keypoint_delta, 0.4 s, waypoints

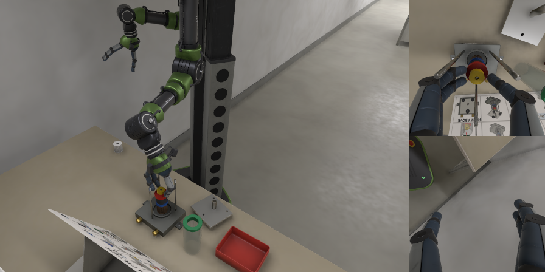R -391 610 1399, -48 85 -20, -79 -52 -33, 126, tips 0 -75 146, 12 74 147, -12 74 147. L -118 750 708, 0 100 0, 75 0 -66, 37, tips 0 28 145, 12 -26 147, -12 -26 147. Base. Camera 882, 2 59 80, 100 -4 0

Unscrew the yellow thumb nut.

R500500500500500499500500499i500500500m500500500 L500500500492499506507499492t500495500i500505500m500505500 B500500500
